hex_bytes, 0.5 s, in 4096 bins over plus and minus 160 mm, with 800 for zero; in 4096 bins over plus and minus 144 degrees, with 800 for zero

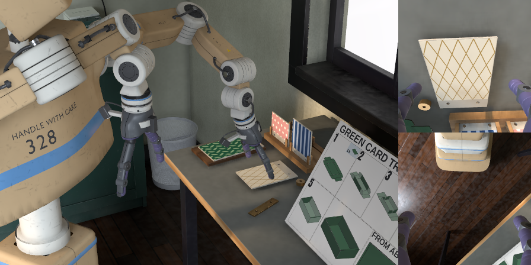R -132 702 1167, 0 100 0, 47 0 88, 126, tips 0 -74 146, 0 74 147. L 153 967 1641, 28 95 13, -42 0 91, 115, tips 0 66 146, 0 -65 147. Base. Camera 1015, -1 46 89, 100 2 0

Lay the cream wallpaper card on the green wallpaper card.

8078017FD8008008000008008008008008008008087E7813800800800162800800800800800800800800800
